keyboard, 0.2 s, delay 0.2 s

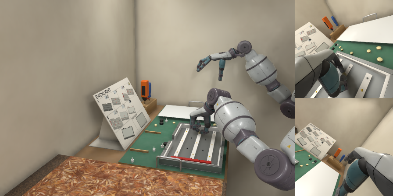R 381 325 1639, -37 93 9, -90 -38 20, 119, tips 21 -14 152, 30 130 154, 6 130 155. L 265 574 1303, 0 100 0, 67 0 -74, 1, tips 24 -42 133, 27 -72 135, 8 -56 80. Base. Camera 599, 0 28 96, 100 1 0

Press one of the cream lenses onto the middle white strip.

L> x1 thumb -1 6 2 index -1 -4 1 middle 0 0 1
